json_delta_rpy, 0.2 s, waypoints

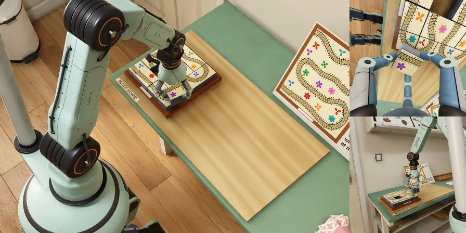R 369 76 121, 0 0 -100, 98 -21 0, 58, tips 0 -35 146, 33 20 146, -33 19 146. Base. Camera -105 -651 1345, 28 45 -85, 78 -62 -7

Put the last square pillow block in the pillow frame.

{"arm": {"position": {"x": 4.2, "y": 13.4, "z": 0.0}, "rotation": {"roll": 0.0, "pitch": 0.0, "yaw": 9.5}, "grip": 0.31, "thumb": {"thumb_x": 0.0, "thumb_y": 8.1, "thumb_z": -2.0}, "index": {"index_x": -19.0, "index_y": -6.1, "index_z": -5.1}, "middle": {"middle_x": 20.0, "middle_y": -7.0, "middle_z": -6.0}}, "base": {"forward": -0.5, "left": 0.3, "turn_left": 0.0}}
